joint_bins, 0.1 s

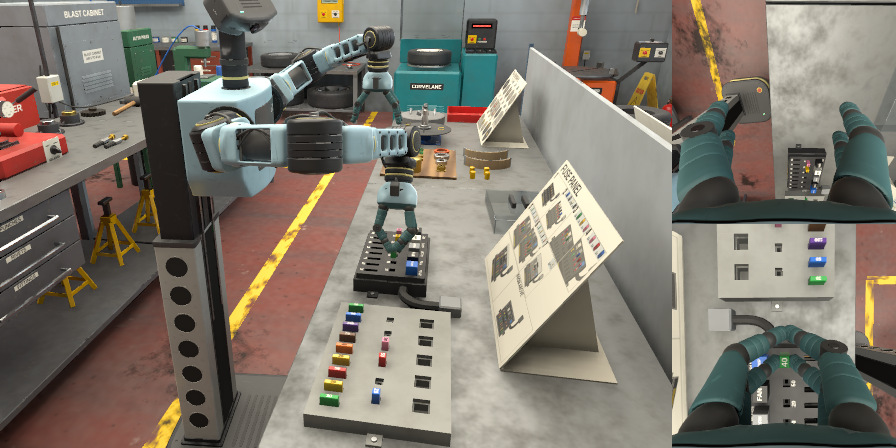R joints 105 43 -109 110 -91 102 71, 428 -239 980, -5 -43 -90, -99 11 0, 0, tips 19 -3 130, 19 6 132, -19 11 131, -19 -10 131. L joints 125 74 -98 116 -70 108 39, 381 309 1129, 0 0 -100, 99 -11 0, 112, tips 19 66 131, 19 -66 131, -19 -66 131, -19 66 131. Torso joints 705. Base. Camera 396 -1248 1473, -8 91 -40, 100 8 -1

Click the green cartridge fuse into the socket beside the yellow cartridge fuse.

126 112 130 118 132 128 134 0 128 128 128 128 128 128 128 128 128 128 128 128 128 128 128 128 128 128 128 255 128 128 128 128 128 128 128 128 128 128 128 128 128 128 128 128
